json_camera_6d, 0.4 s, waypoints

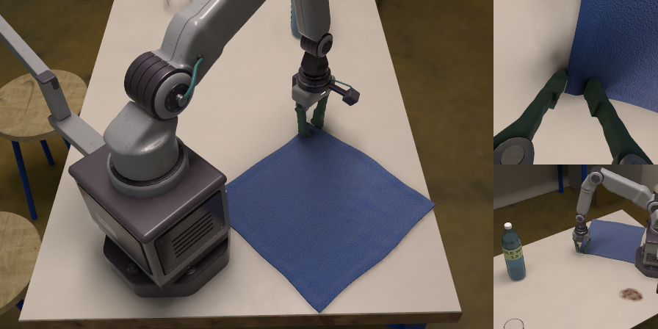R 140 -86 1174, 4 66 75, -70 55 -45, 26. Camera 850, -5 -66 -75
{"arm": {"position": [0.140, -0.086, 1.174], "rotation": [0.708, 0.508, -0.491, -0.705, 0.549, -0.449], "gripper": 0.026}}

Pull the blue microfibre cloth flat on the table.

{"arm": {"position": [0.133, -0.079, 1.172], "rotation": [0.707, 0.506, -0.493, -0.705, 0.555, -0.441], "gripper": 0.008}}
